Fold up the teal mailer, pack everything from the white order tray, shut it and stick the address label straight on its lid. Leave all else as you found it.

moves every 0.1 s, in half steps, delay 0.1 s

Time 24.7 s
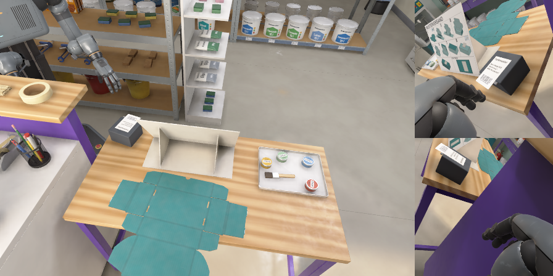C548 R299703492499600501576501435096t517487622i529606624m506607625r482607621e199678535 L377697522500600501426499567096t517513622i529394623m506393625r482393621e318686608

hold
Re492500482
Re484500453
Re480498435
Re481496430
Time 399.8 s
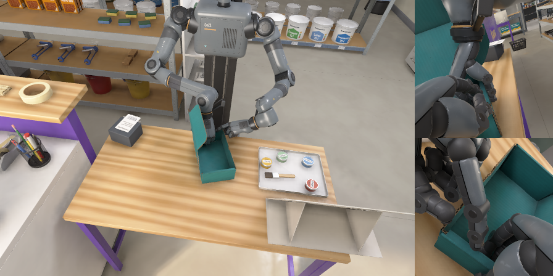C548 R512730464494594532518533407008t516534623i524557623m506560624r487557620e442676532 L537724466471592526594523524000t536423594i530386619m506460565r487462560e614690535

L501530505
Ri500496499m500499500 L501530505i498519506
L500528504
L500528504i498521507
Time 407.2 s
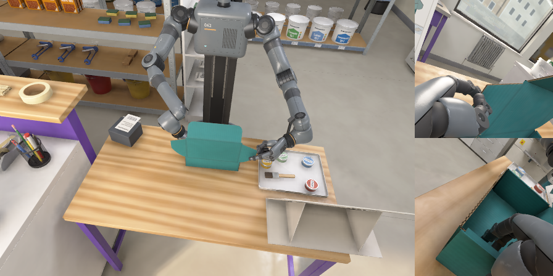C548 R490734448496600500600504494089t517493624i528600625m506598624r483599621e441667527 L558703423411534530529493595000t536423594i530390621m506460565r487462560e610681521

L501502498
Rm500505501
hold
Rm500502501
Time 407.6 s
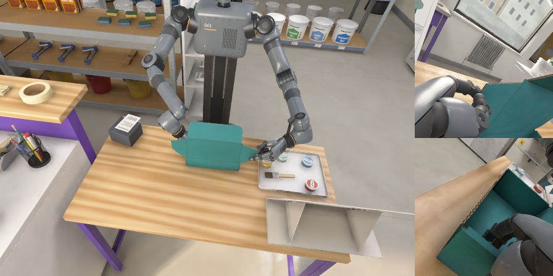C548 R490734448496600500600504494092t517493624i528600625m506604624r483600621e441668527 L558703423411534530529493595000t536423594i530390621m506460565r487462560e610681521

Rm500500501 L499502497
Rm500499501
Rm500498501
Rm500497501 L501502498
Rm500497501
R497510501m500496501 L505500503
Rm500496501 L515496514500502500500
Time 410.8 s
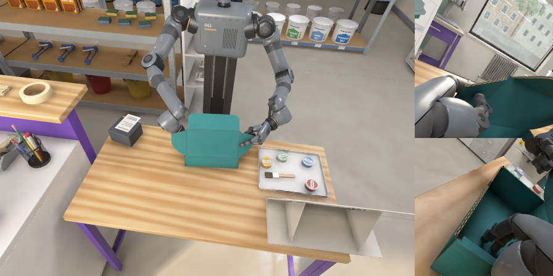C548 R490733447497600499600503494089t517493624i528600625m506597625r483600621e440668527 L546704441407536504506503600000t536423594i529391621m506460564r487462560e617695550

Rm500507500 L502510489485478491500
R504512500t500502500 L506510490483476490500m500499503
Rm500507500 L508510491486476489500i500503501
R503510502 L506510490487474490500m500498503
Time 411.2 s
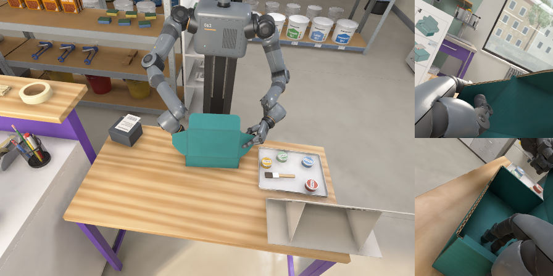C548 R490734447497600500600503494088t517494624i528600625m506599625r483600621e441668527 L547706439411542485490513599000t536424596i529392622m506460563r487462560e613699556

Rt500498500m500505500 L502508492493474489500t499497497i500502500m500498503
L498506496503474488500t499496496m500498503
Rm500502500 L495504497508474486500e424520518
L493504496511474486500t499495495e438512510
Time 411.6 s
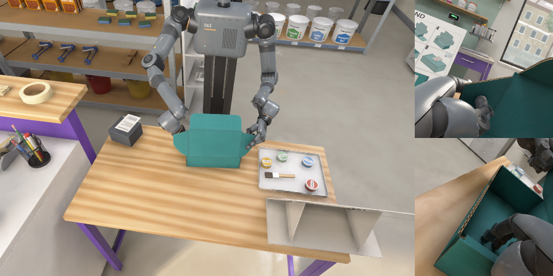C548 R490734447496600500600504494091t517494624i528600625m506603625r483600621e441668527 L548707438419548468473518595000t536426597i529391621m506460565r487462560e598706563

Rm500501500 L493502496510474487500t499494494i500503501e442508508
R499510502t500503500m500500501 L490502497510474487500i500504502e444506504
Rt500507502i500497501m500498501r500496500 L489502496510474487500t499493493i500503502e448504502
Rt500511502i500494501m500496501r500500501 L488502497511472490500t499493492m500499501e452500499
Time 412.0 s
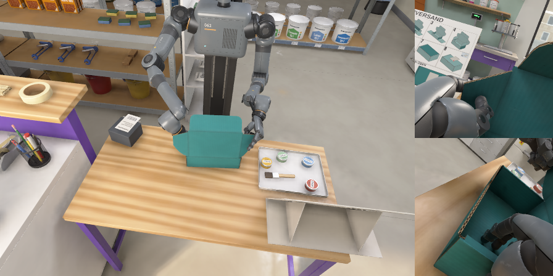C548 R490734447496600500600504494090t517494624i528600625m506603624r483600621e441668527 L547708437431558458457513589000t536426597i529390620m506459565r487462560e587708565

Rt500497499i500500499m500497500r500501500 L487502499510472492500t499492491e457498498
L485502498510472492500e465498493
Rt500491498i500505499m500497501 L485502498510472492500t498491490e470498487
Ri500502500m500496501 L483502497509472496500t498491489e475496483
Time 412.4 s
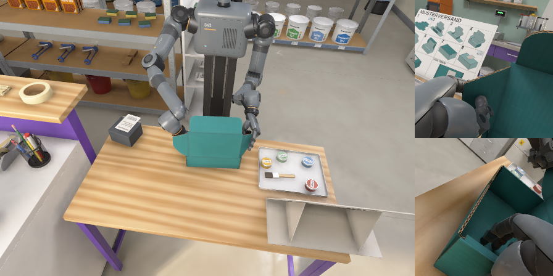C548 R490734447496600500600504494086t517497624i528598625m506602624r483600621e441668527 L545708437443565450440509580000t536425597i530389620m506459565r487462560e578708564

Rt500499500 L481500496508470498500i499505502e480496479
L479500497508470498500t499491488i499506502e481494473
Rm500495501 L484500495508478498500t499491488e487496474
L491500495504488498500t499491487e495496485
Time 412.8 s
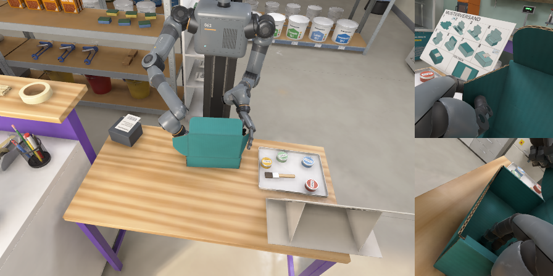C548 R490734447496600500600504494091t517493623i528600625m506602624r483600621e441668527 L542707437454568443425504566000t535424597i530390621m506459565r487462560e573707561

Rm500495501 Lt499491487
Rm500494501 Lm500500502
Lt499491487
L497502498501494498500t499490486i500503501e501500491
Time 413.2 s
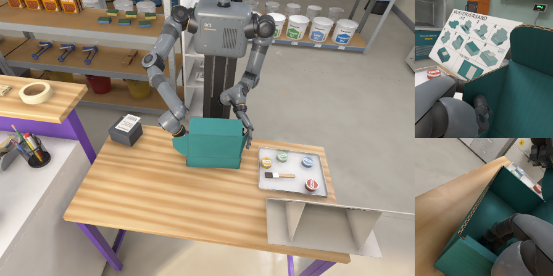C548 R490734447496600500600504494091t517493624i528600625m506602624r483600621e441667527 L541707437457569442421503562000t535424596i529391621m506460565r487462560e572706559

L491500499505484499500m500499501e498498480
Rm500494502 L487498499507476500500e495494469
L487496499505474499500t499491486e494490464
L485494498505474499500t499491486e493488461
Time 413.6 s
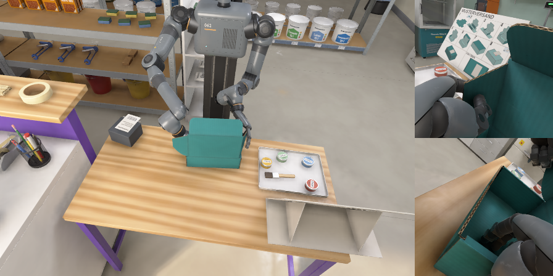C548 R490734448497600500600503494090t517493624i528600625m506601624r483600621e441668527 L539707437462571440416500554000t535423595i529391621m506460565r487462560e572706555

Rm500494501 L482494494504474500500e490486457
L480496491503476499500t500491486e490484454
L478496490501476498500m500500499e488482453
L478496490501476498500i500502502e486478452
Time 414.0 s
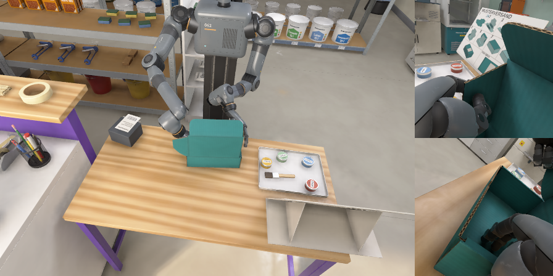C548 R491734448497600500600503494090t517493624i528600625m506600625r483600621e441668527 L535706436473572437407498537000t535422593i529391621m506459566r487462560e570703546

L478496487504478498500t499493489e485476451
L479496485504480498500i500501501e485474451
L480496486501480498500t499494491i500501501e484472456
L485498491501486498500t499495492e487478467
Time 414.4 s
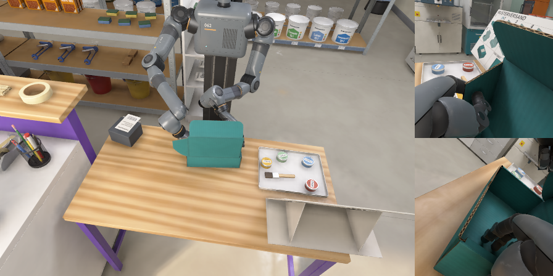C548 R491734448497600500600503494090t517493624i528600625m506600625r483600621e441668527 L531705433484574434402498521000t536420591i529390621m506460564r487462560e567698536

Rt500501500 L491498495501494498500t499496493
Lt499497494i500503501
Lt499497495
Lt499497496m500500501
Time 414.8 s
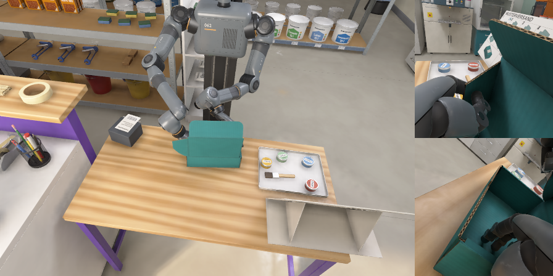C548 R491734448497600500600503494089t517494624i528600625m506600625r483600621e441668527 L529705432489574433401498515000t535420590i530390621m506460564r487462560e565695532

Lt499498496i500501500
Rt500499500 L509500505501508498500t500498497i500502500m500500501
L523502516503522499500t500499498i500501500e553522520
L532502521504532498500i500501499m500499501e573526527
Rm500495501 L533502519504536498500t500499499e571524530
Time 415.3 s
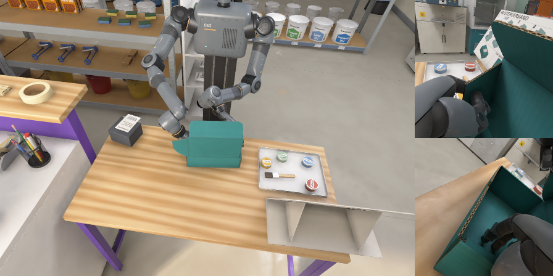C548 R490734448497600500600503494090t517493624i528600625m506600625r483600621e441668527 L531705433483574435403498522000t535421591i529391621m506460565r487462560e571698534

L531504514504536498500
Rt500501500 L532502509503536499500t500498499i500502500m500500499
L531502507501536498500t500498499i500503501
L533504503502536497500t500498499
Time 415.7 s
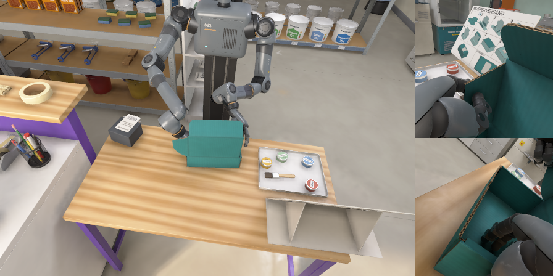C548 R490734448497600500600503494090t517493624i528600625m506600625r483600621e441668527 L538705437467576444413498549000t535422593i529391620m506459565r487462560e586702541

L534498506502532497500
Rm500496501 L534486513503524499500t499498498
L534470525501514498500e543494518
L531456537501506498500i500498500e534496518
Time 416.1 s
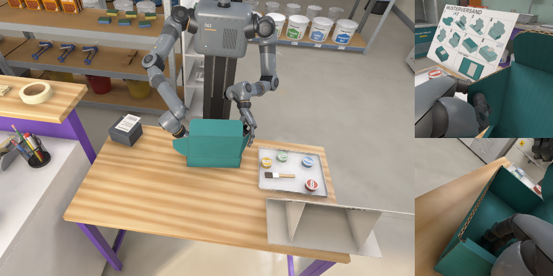C548 R491734448497600500600503494089t517494624i528600625m506599625r483600621e441668527 L544704440456577454427499568000t535422594i529393621m506459564r487462560e598702546

L524460542501506498500t500501501e527498521
L514476536499514495500t500502502i500497500
L507494527498524492500
L503504523497530489500i500499500
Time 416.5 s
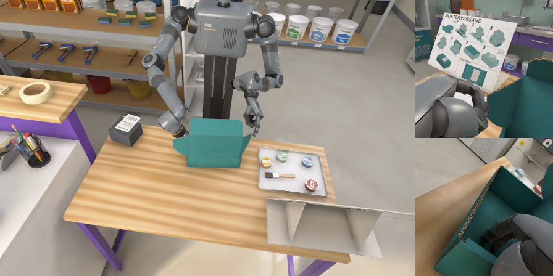C548 R491734448497600500600503494089t517494624i528600625m506600625r483600621e441668527 L550696449454578457432501574000t535421593i529391621m506459564r487462560e605701551

Rm500496500 L500508519496532486500
L499510518496534486500
L500510516496536486500
L503510515497534489500
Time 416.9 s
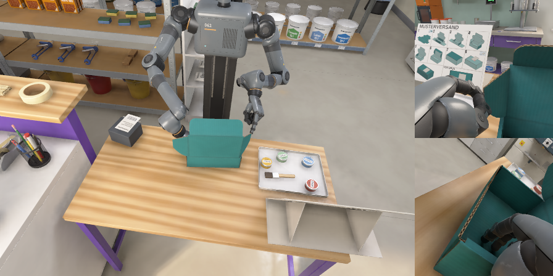C548 R491734448497600500600503494089t517494624i528600625m506600624r483600621e441668527 L550697454452581466453509588000t535423594i530390621m506459564r487462560e615699556

L503508515497534489500e550470509
L501510514496534486500e551466504
Rm500497502 L501510510496534486500
L500508507495534488500
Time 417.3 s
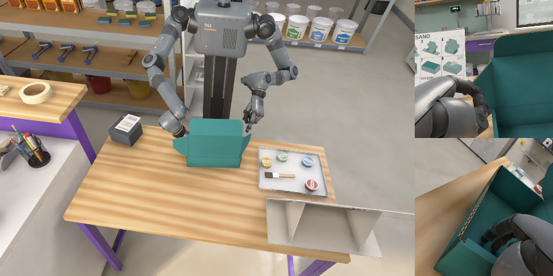C548 R491734448496600500600504494089t517494624i528600625m506600624r483600621e441668527 L551699459453585476478515596000t535423594i530390621m506459564r487462560e625692558

L500508507495534488500
L501508505498534487500
L501506503498534487500
L499506502495534488500
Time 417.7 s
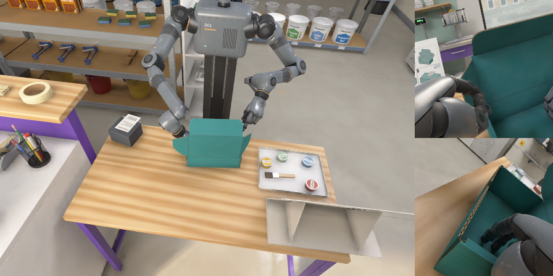C548 R490734448497600500600503494089t517494624i528600625m506600625r483600621e441668527 L551701461457589486506519598000t535423594i530390621m506459564r487462560e634684557

L497508501495534488500
L497508498496534486500
L496508495496534486500
Rm500497500 L496508495498534487500
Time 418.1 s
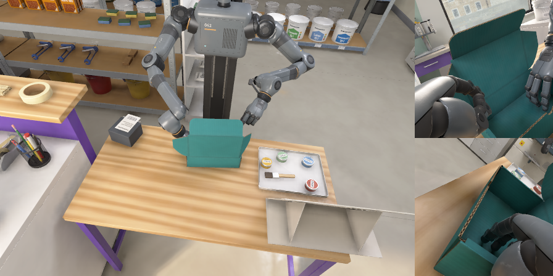C548 R490734448497600500600503494089t517494624i528600625m506600625r483600621e441668527 L551703462464593493533520592000t535423594i530390621m506459564r487462560e640674551

L497506494497534489500
L495506492495534488500
L493506491496534486500
Rm500497501 L492506490498534487500
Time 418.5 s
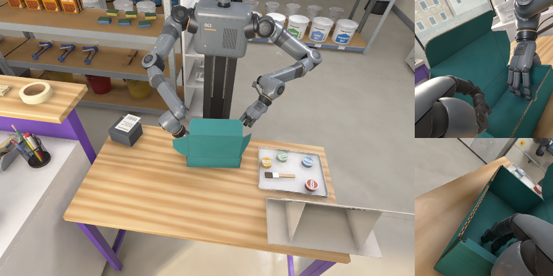C548 R491734448497600500600503494089t517494624i528600625m506600624r483600621e441668527 L551705461472596499558518579000t535423594i530390621m506459564r487462560e643664544

L491506488496534486500
L488506486496536486500
L485506486495536488500
L485506486495534488500
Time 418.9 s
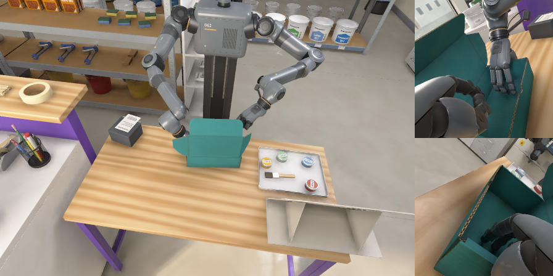C548 R490734448496600500600504494089t517494624i528600625m506600624r483600621e441668527 L549706459482598503578513561000t535423594i530390621m506459564r487462560e640660535

L485508486496534486500
L483508485496534486500
Rm500497502 L481506484496534486500
L480508486496534486500
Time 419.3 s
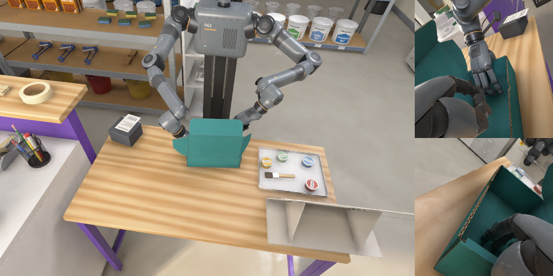C548 R490734448496600500600504494089t517494624i528600625m506600624r483600621e441668527 L546708456493600503593506537000t535423594i530390621m506459564r487462560e634660526

L479508485495534488500
Rm500497501 L477508484496534486500
L482504487497526489500
hold
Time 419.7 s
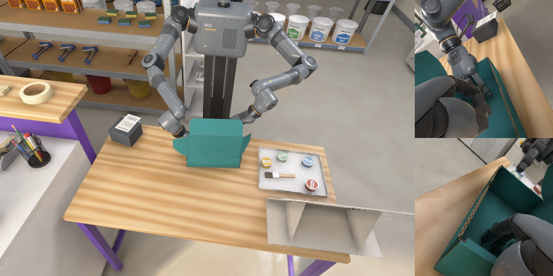C548 R490733448497600500600503494089t517494624i528600625m506600625r483600621e441668527 L542709453503600500599497512000t535423594i530390621m506459564r487462560e625660517

L499502497
hold
hold
Rm500497500 Lt500502502m500501501
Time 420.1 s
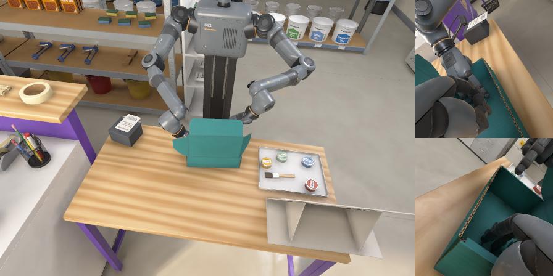C548 R490734448497600500600503494089t517494624i528600625m506600625r483600621e441668527 L542710452505600499600495507000t535423594i530390621m506459564r487462560e623660515

L498500499t499516515i500501501m500502512r500502505
Lt493547530i500502502m500489540r501501528
Lt488574528i500504503m500458556r499479554
Rm500497501 Lt485571514m500435546r496444555
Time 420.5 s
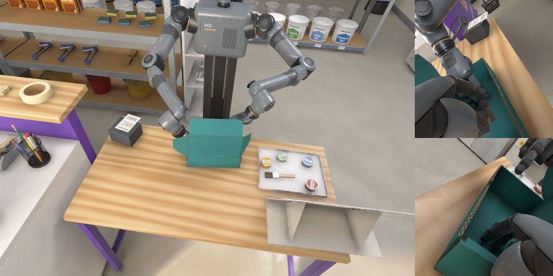C548 R490734448497600500600503494089t517494624i528600625m506600624r483600621e441668527 L541710452505600499600495507000t534438610i529390622m506462580r487465568e623660515

Lt488549499m500444521r494431533
Lt492524495r496456509
Lm500489498r498482499
Lr499491498
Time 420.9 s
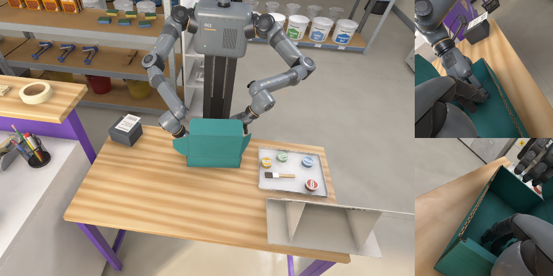C548 R490734448497600500600503494089t517494624i528600625m506600624r483600621e441668527 L541710452505600499600495507096t518509623i529394623m506397625r483402623e623660515

Lt500502500
Lm500499500
hold
Rm500497502
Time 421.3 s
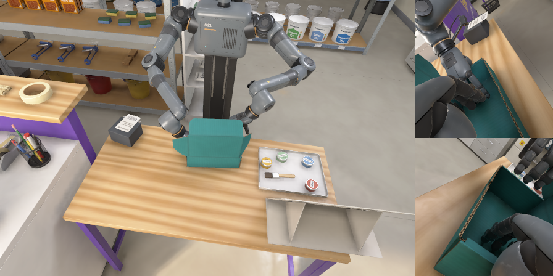C548 R490734448497600500600503494089t517494624i528600625m506600624r483600621e441668527 L541710452505600499600495507096t517513622i529394623m506393624r482393621e623660515

hold
hold
hold
hold
hold
hold
Rm500497500
hold
hold
hold
Rm500498501
hold
hold
hold
hold
hold
hold
hold
Rm500497501
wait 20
Rm500497502
hold
hold
Rm500497501
hold
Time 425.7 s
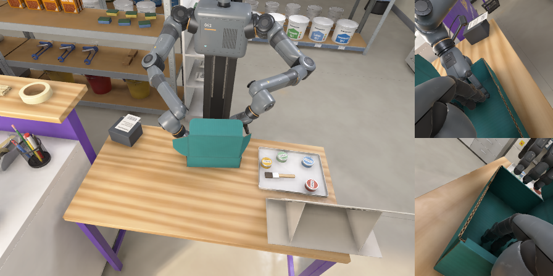C548 R490734448497600500600503494089t517494624i528600625m506600625r483600621e441668527 L541710452505600499600495507096t517513622i529394623m506393624r482393621e623660515

hold
hold
Rm500498500
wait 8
L499536490t500494502i499506501m500503500r500503500
L499570483m500506500r500505500
L498578487r500505500
L499570495t500496501i500502500m500500501r500504500
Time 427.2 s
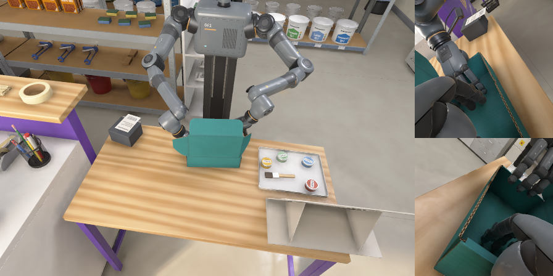C548 R490734448497600500600503494089t517494624i528600625m506600624r483600621e441668527 L541717450505600500600495507095t517509623i529399624m506396624r482396621e621663515

L500566500t500492501i500504501m500500501
L500560500t499500500i500500501m500502500
L497548501t500502499i500499500
R496506500 L498534499t500504499
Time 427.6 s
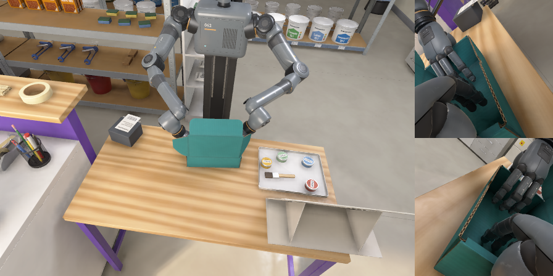C548 R490734448497600500600503494089t517494624i528600625m506600624r483600621e441668527 L541731450505600500600495507086t517503624i528402625m506398625r483400621e618669516

R496478500 L495520501
R496448500
R497428498m500501500
R500424500e476468497
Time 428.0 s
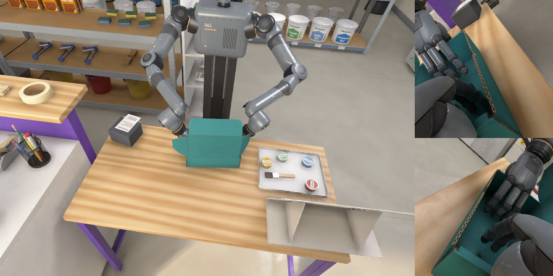C548 R490728448495600500600505494088t517494624i528600625m506598625r483600621e439666527 L541735450504600499600496507091t517508623i528400625m506400624r483400621e617670517

R500424500m500502499e479466497 Lt500498501
R492426498e480470498 Lm500500501
R459440499e474474505 Lt500497501e499496495
R431454499
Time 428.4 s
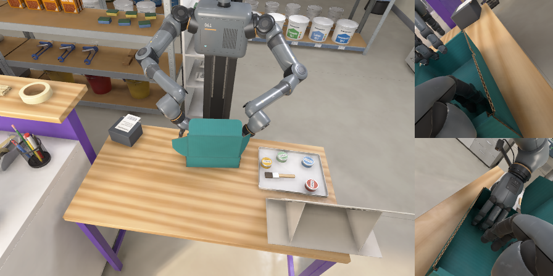C548 R489711448494600500600505494089t517494624i528600625m506600624r483600621e434659527 L541735450504600499600497507092t517508623i528400625m506399624r483400621e617670517

R447476499 Lt500497501
Lm500502501
R499502497
Lm500503501
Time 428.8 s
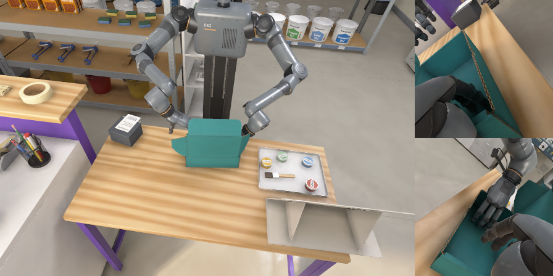C548 R479705448495600500600505494089t517494624i528600625m506600624r483600621e429656529 L541735450503600499600497507091t517507624i528400625m506398624r483400621e618670516

Li500502501m500502501r500505500
Lt500494501i500505501m500503500r501506500
Lt500495501
R499504497
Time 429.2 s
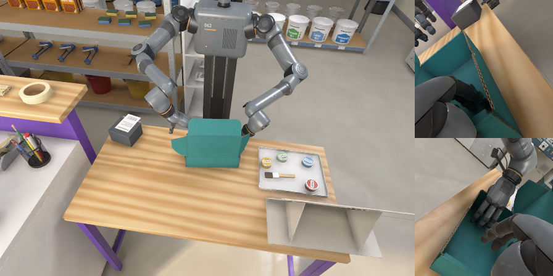C548 R480705448495600500600505494089t517494624i528600625m506600624r483600621e429656528 L541735450503600499600497507088t517505624i528402625m506398624r483404621e618670516

Lt500499500i501500500
R499502497 Lt500501500i500499500m500502501
Lt500502500
Lt500503500i500498500
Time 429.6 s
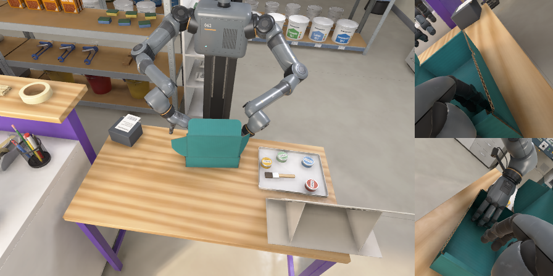C548 R480705448495600500600505494089t517494624i528600625m506600624r483600621e429656528 L541735450504600499600497507086t517504624i528404626m506398624r483406621e618670516

Rt505502501i500502499m500501500 Lm500502501
Rt533522501i501513495m500509500r500503500
Rt555551488i503525488m500524497r499515496
Rt552576468i504533479m500540486r497531487
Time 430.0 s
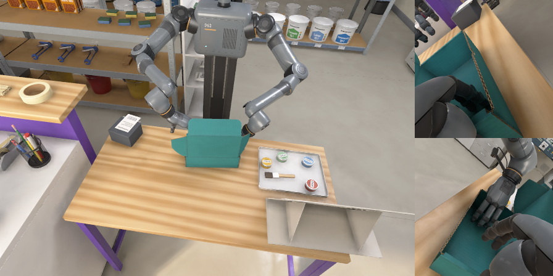C548 R480705448495600500600505494086t537504626i529607622m506605624r482602621e429656528 L541735450503600499600497507090t517506624i528402626m506398624r483406621e618670516

Rt518584453i503529478m500538482r497532484
Rt486565460m500524485r497527482
Rt477536478i501509491m500511491r499513489
Rt488511495i500502498m500503497
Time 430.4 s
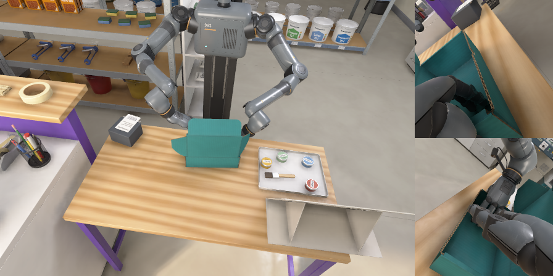C548 R480705448495600500600505494031t569596577i533640599m506647607r479639602e429656528 L541735450503600499600497507090t517506624i528402626m506398624r483406621e618670516

Rt495498506i499493507m500478514r501491507
Rt493489513i498481516m500421514r505447521
Rt484483516i497476518m500395476r509405497
Rt475482513m500420448r507410456
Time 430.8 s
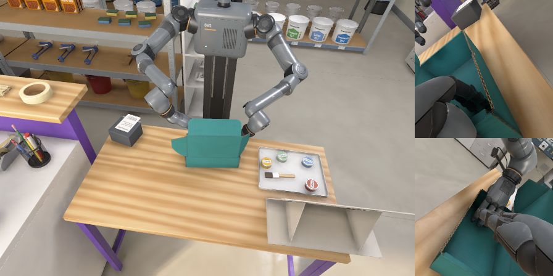C548 R480705448495600500600505494003t559593585i532630609m506596625r482609618e429656528 L541735450503600499600497507090t517506624i528402626m506398624r483406621e618670516

Rt480490507i499490506m500467450r503449443
Rt489491502
Rt497493496i500497501m500499493
Rt497491495i499494503m500501494r500501494
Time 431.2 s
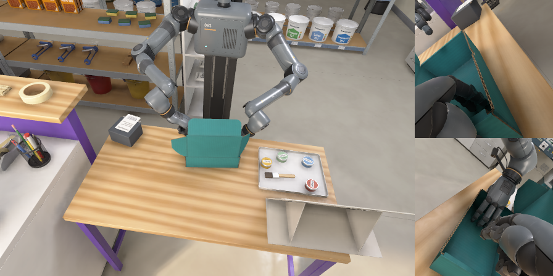C548 R480705448495600500600505494000t538589600i530616618m506539570r487537564e429656528 L541735450503600499600497507090t517506624i528402626m506398624r483406621e618670516

R481498500502508497500 Lt500496501i500502500m500503501
R451494504508520491500t498494501
R435492504510528487500 Lt500496501i500502500
R438494503511532486500
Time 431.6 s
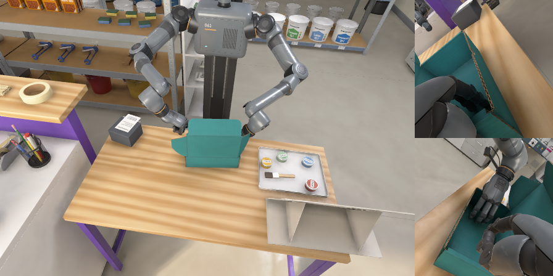C548 R473704449499600504599501484000t535578594i530610621m506541565r487538560e427656531 L541735450503600499600497507087t517504624i528404626m506398624r483406621e618670516

R450498503511534486500
R456500500513532487500
R461498500513532487500 Lt500499500
R462496498511532486500
